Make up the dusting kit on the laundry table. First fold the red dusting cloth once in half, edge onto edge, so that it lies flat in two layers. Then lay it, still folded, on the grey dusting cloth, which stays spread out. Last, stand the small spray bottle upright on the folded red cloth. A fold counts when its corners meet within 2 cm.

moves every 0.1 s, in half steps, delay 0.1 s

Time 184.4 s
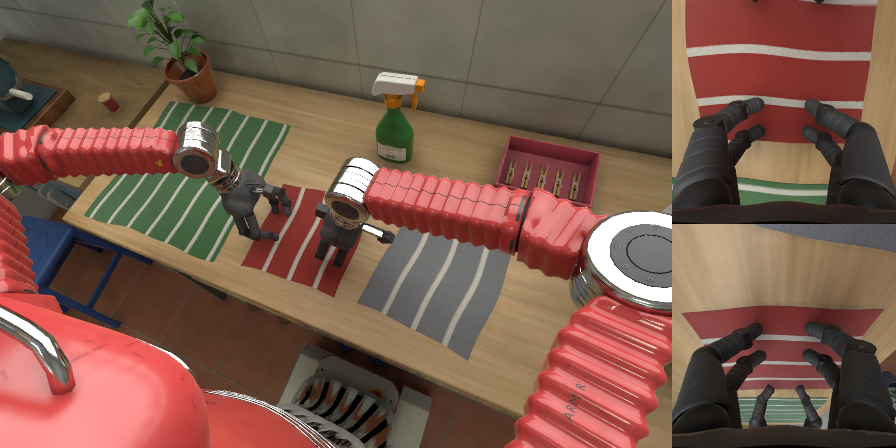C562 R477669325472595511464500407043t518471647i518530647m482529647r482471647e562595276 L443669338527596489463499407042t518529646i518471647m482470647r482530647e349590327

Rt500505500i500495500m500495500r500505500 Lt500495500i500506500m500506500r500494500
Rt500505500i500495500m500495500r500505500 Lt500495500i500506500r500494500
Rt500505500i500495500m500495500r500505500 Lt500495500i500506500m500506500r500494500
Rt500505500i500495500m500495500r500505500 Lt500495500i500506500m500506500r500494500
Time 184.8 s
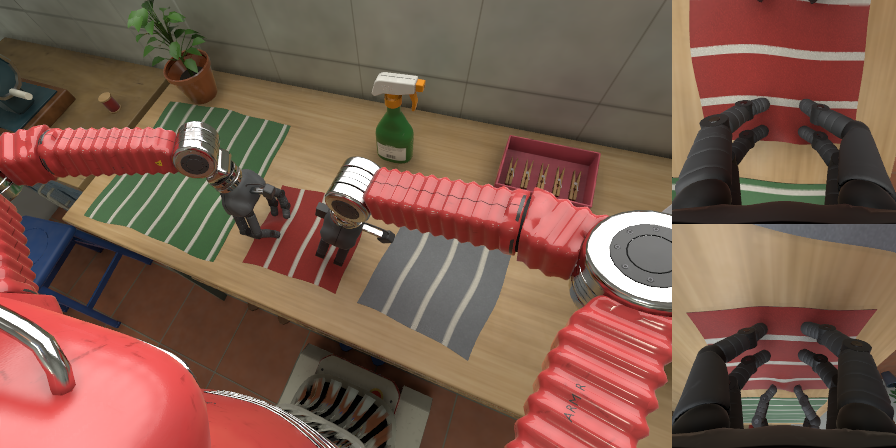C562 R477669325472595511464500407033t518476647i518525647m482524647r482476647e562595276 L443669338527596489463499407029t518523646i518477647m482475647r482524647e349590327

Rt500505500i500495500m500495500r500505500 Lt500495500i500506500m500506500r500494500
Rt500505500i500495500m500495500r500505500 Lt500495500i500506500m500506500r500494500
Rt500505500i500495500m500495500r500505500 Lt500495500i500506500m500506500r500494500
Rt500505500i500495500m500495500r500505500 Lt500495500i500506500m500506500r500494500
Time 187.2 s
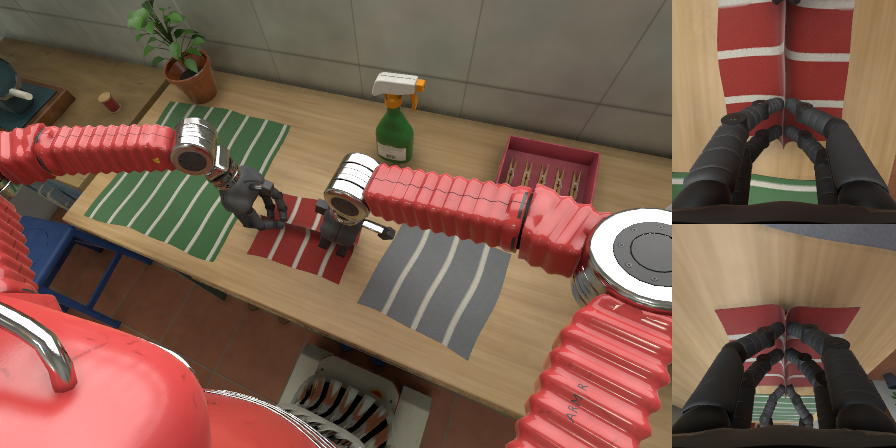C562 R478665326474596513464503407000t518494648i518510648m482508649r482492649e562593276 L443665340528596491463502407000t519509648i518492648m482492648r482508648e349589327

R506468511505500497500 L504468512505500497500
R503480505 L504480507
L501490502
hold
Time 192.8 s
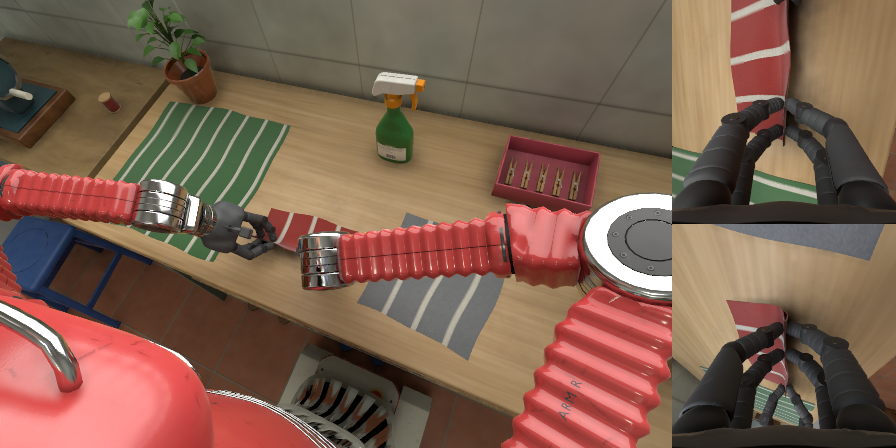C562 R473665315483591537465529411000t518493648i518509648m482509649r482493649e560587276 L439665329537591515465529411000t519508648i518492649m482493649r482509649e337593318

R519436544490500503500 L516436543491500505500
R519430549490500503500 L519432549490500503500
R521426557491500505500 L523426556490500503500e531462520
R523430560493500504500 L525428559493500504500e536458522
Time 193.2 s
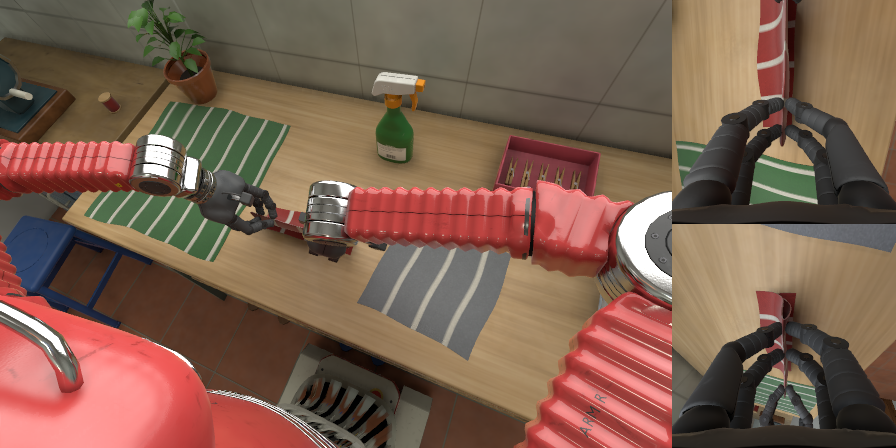C562 R477651326480593530464521409000t518493648i518509648m482509649r482493649e562581274 L443651340535593508464521409000t519508648i518492649m482493649r482509649e342586321

R525434559495500503500 L525434559495500503500
R522444554496500502500 L522446554495500503500
R516458539498500501500 L514460540
R509474522 L509472522
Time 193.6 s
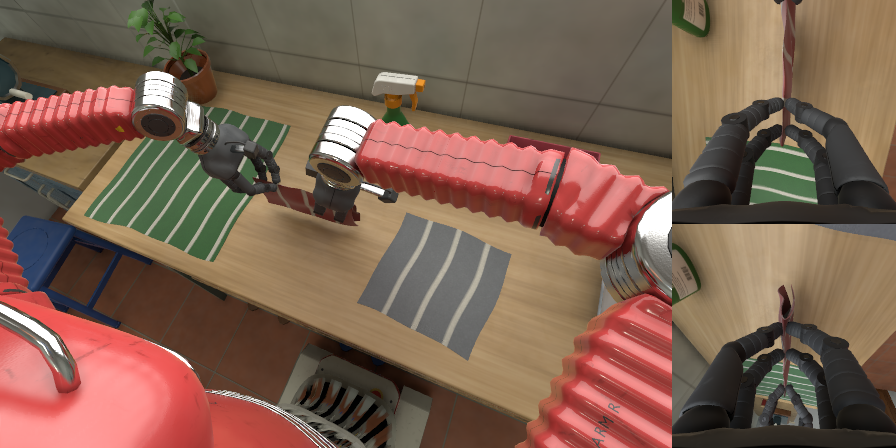C562 R482640336478594527464518408000t518493648i518509648m482509649r482493649e561578273 L447640350533594504464517408000t519508648i518492649m482493649r482509649e349580325

R503486510500500500500 L503486510
L501494502
hold
hold
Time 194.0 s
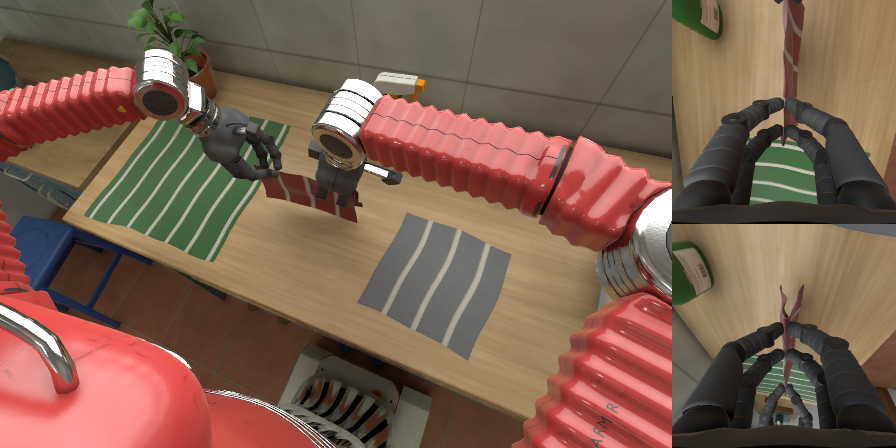C562 R483638338478594526464517408000t518494648i518509648m482509649r482493649e561578274 L448638352533594504464517408000t519508648i518492649m482493649r482509649e350580326

hold
hold
hold
hold
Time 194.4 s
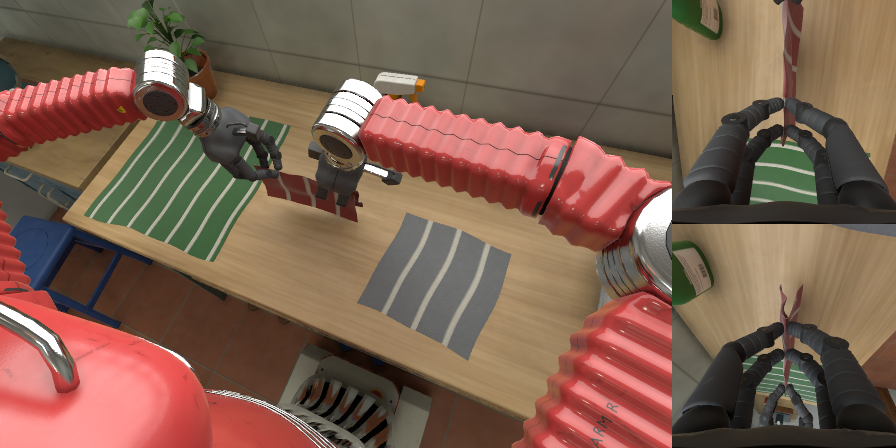C562 R482638338478594526464517408000t518494648i518510649m482509649r482493649e561578274 L448638352533594505464517408000t519508648i518492649m482493649r482509649e350580326

hold
hold
hold
hold
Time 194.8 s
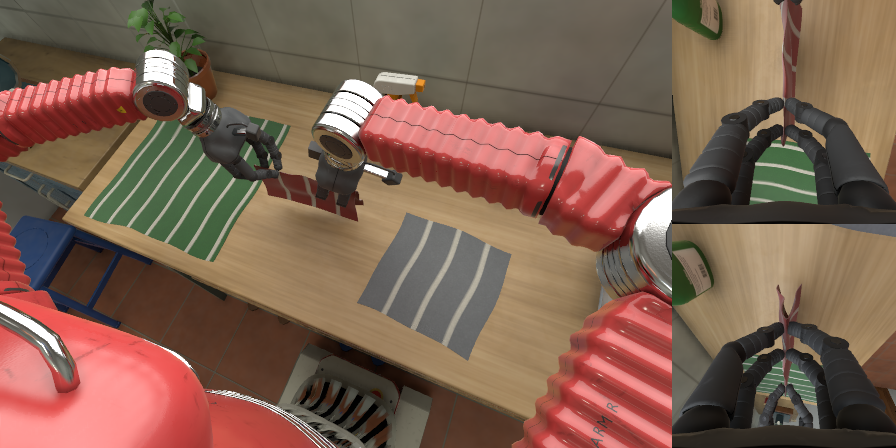C562 R482638338478594526464517408000t518494648i518510649m482509649r482493649e561578274 L448638352533594505464517408000t519508648i518492649m482493649r482509649e350580326

hold
hold
hold
hold
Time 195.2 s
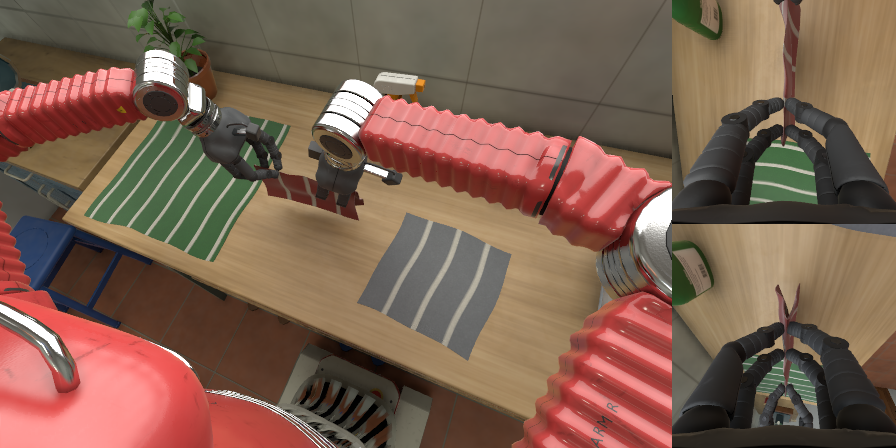C562 R483638338478594526464517408000t518494648i518510649m482509649r482493649e561578274 L448638352533594505464517408000t519508648i518492649m482493649r482509649e350580326

R495516487 L495514487
R490536472502500499500e505504497 L489536474502500499500
R484558457504500498500 L482558457504500498500e473524487
R479566448505500497500 L476568447505500497500e468526483
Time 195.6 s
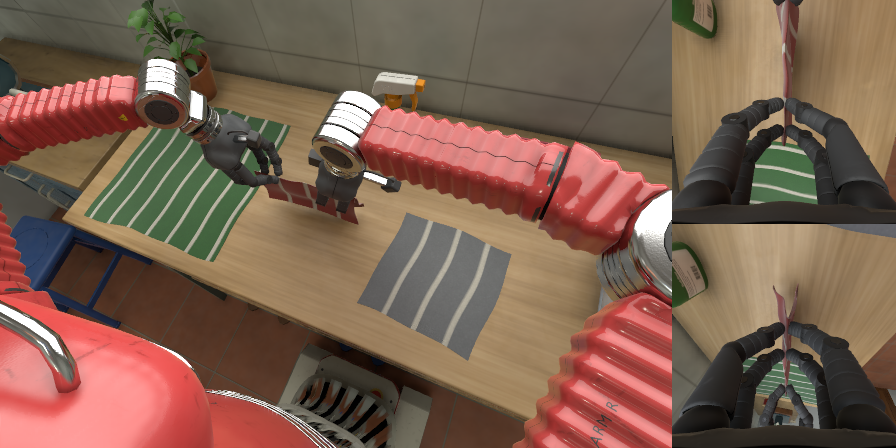C562 R481645334479594528464519409000t518494647i518510649m482509649r482493649e562579274 L446646347533594506464518409000t519508648i518492649m482493649r482509649e347583324

R476566442507500496500 L478566441507500496500
R477562440509500495500 L478562441510500497500
R477552444510500497500 L478552446510500497500
R479546448508500498500 L479546448509500495500
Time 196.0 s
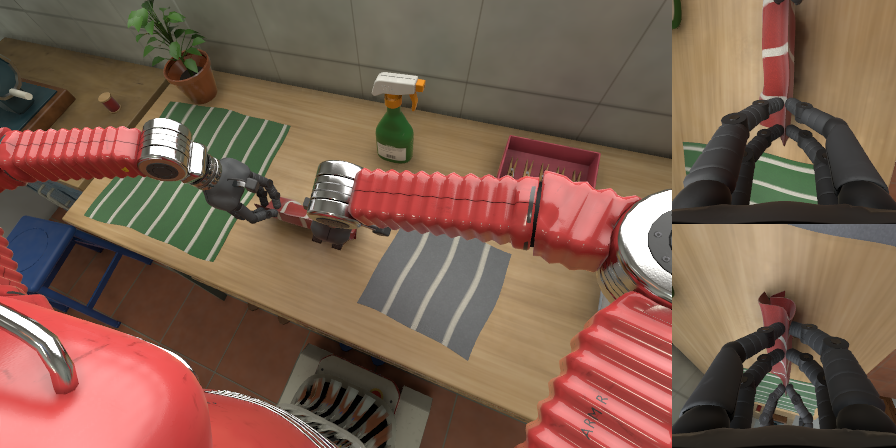C562 R477657324481593532465524410000t518494647i518510649m482509649r482493649e561583275 L442658337535593511464524410000t519508648i518492649m482493649r482509649e340589321

R482540453507500496500 L482542453507500496500
R484534461507500496500 L484534461506500499500
R489526470 L487526471504500500500
R493514483502500499500 L493512483
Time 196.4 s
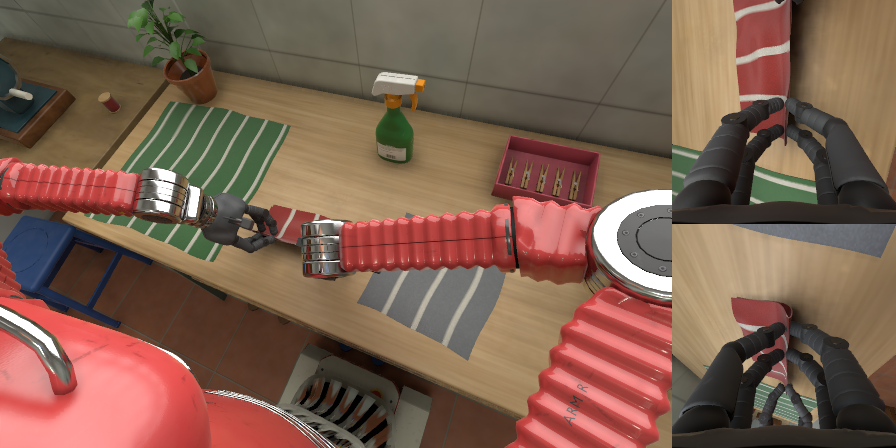C562 R473666314483591538465530411000t518494647i518510649m482509649r482493649e559587277 L438667328537591516465530411000t519508648i518492649m482493649r482509649e337594318

L498504492502502499500
L498500496t500490495i500514493m500516493
Rt500504497i500490495m500490495r500509495 L499498498t500494496i500509495m500510495r500489495
Rt500496499i500499497m500499497r500499497 Lt500502498i500499497m500499497r500499497
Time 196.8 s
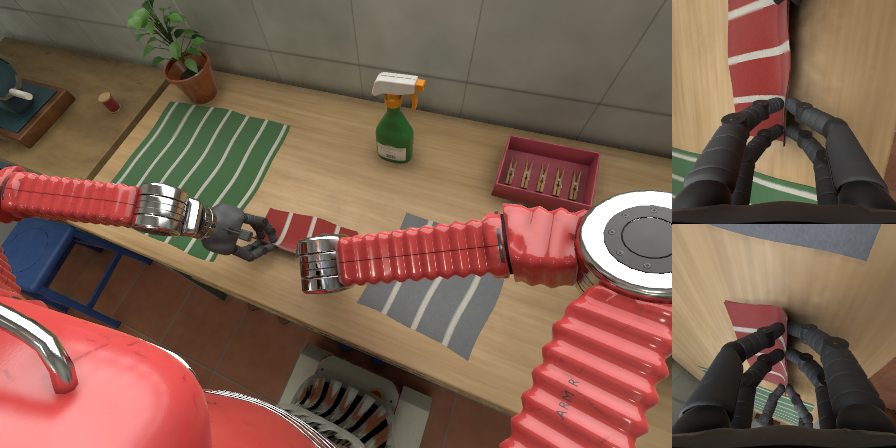C562 R473667313483591538465530411000t518494647i518510649m482509649r482493649e559588277 L438668327538591517465531412000t519508648i518492649m482493649r482509649e336594317

R499498498t500490500i500505498m500506498r500492498 Lt500507499i500493499m500492498r500506498
Rt500490500i500506498m500508498r500491498 Lt500508499i500491499m500491498r500507498
Ri500507500m500508500 Li500492500m500491499r500508499
Ri500504500m500504500r500496500 Lt500502500i500496500m500496500r500504500
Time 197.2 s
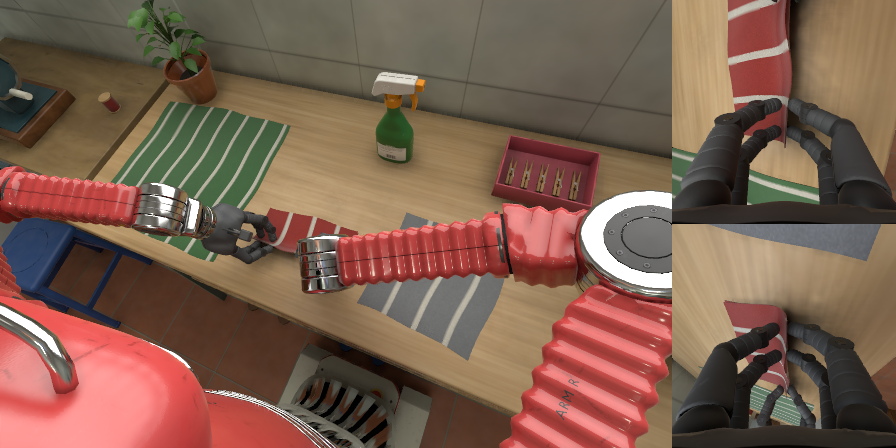C562 R473667313483591538465530411013t518485647i518514646m482514646r482486646e559588277 L438668327538591516464531412013t519515647i518486647m482486647r482514646e336594317

Ri500501500 Li500499500
Rt500501500
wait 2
Rt500503500i500497500m500497500r500503500 Lt500496500i500504500m500504500r500497500
Rt500505500i500495500m500496500r500504500 Lt500495500i500505500m500505500r500495500
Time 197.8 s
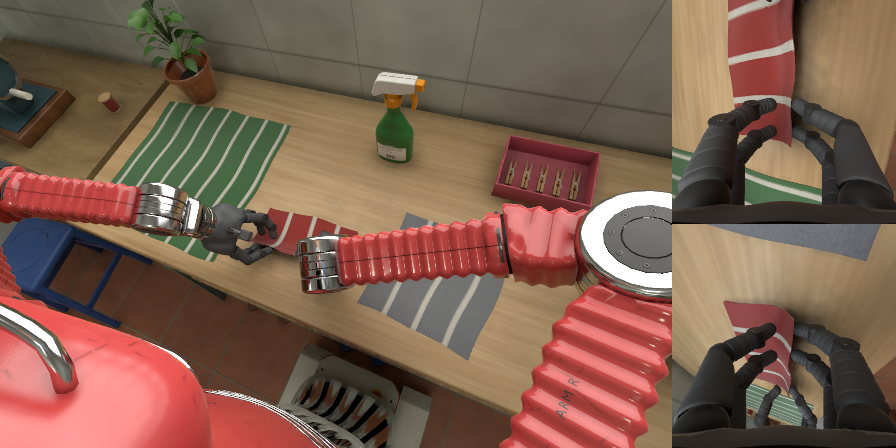C562 R473667313483591538465530411016t518484647i518516647m482516646r482484646e559588277 L438667327538591516464531412016t519516647i518484647m482484647r482516646e336594317

Rt500505500m500496500r500504500 Lt500495500i500505500m500505500
Rt500505500i500495500m500496500r500504500 Lt500495500i500505500m500506500r500495500
Rt500505500i500495500m500496500r500504500 Lt500495500i500505500m500505500r500495500
Rt500505500i500495500m500496500r500504500 Lt500495500i500505500m500506500r500495500
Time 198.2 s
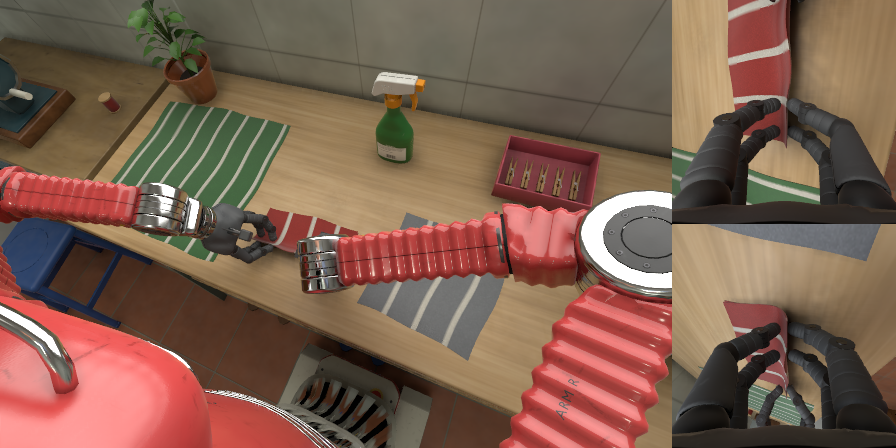C562 R473667313483591538465530411004t518490647i518511647m482512646r482488646e559588277 L438667327538591516464531412004t519509647i518490647m482490647r482511647e336594317

Rt500505500i500495500m500496500r500505500 Lt500495500i500505500m500506500r500495500
Rt500506499i500494499m500495500r500505500 Lt500494500i500506500m500506500r500495500
Rt500507499i500493499r500505500 Lt500493499i500507499m500507499r500493499
Rt500503499i500497499m500495500r500506500 Lt500497498i500504498m500508498r500492498
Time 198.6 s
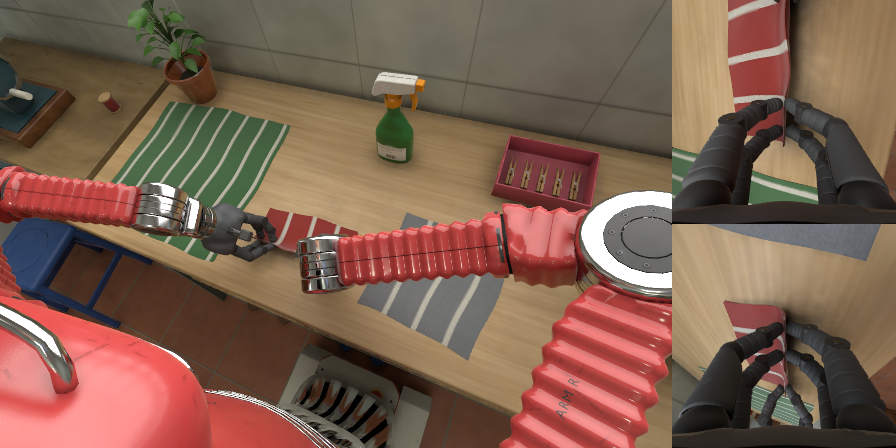C562 R473667313483591538465530411001t518493648i518510648m482509647r482492647e559588277 L438667327538591516464531412001t519507649i518491649m482492648r482510648e336594317

Rm500493499r500507499 Lt500494498i500507498m500506498r500495498
Rm500492499r500508499 Lt500490496i500512495m500512495r500489495
Rt500505498i500494498m500495498r500506498 Lt500488495i500515494m500514493r500486494
Rt500509497i500489496m500490495r500511495
Rt500511495i500486494m500487493r500514493
hold
Rr500513494 Lr500487494
Rt500510496
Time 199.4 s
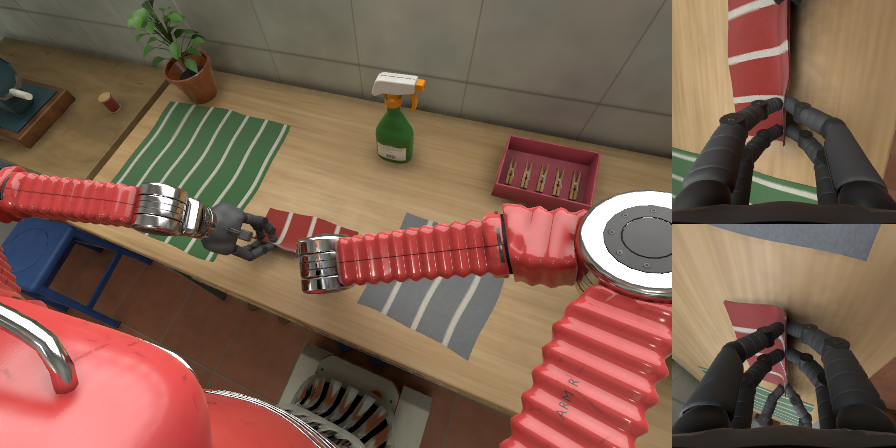C562 R473667313483591538465530411000t518493648i518510648m482509648r482493648e559588277 L438667327538591516464531412000t519507649i518491649m482493648r482509648e336594317

R500496500 L500496500
R502492504 L501494502
R504484507 L504486507497500499500
R505476513498500501500 L505474513496500500500
R507468517496500502500 L508466519496500502500
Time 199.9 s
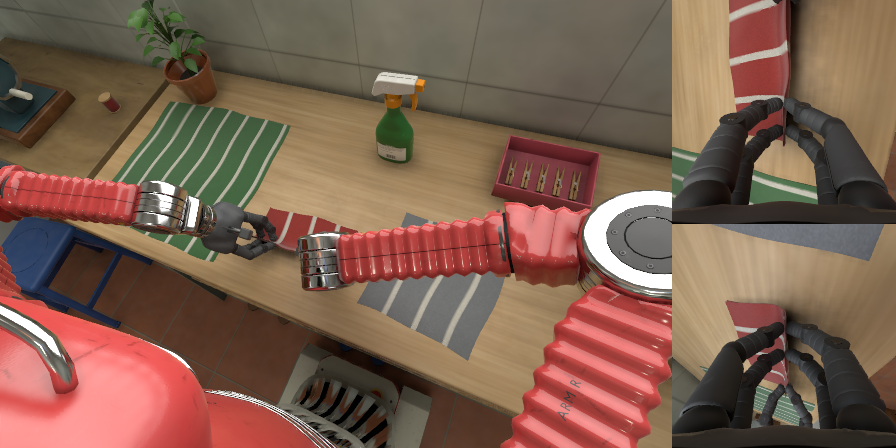C562 R473666315483591537465530411000t518494648i518510648m482509648r482493648e560586277 L439666328538591515465530411000t519507649i518491649m482493648r482509648e336593317

R508466519495500503500e505488493 L508466519496500502500e511478508
R506472515e505486493 L505474513496498502500
L503486505
L500494500
